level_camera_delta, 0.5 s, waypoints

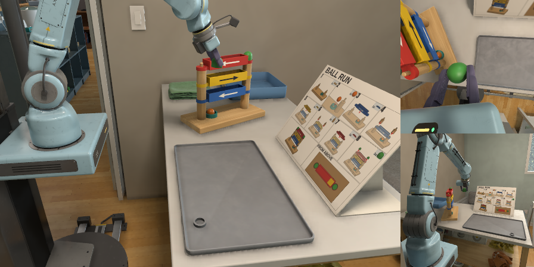R 59 210 930, 45 87 19, 39 -1 -92, 34. Base. Camera 496, 0 44 90, 100 0 0

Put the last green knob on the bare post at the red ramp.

R461487613505485492466 B500500500
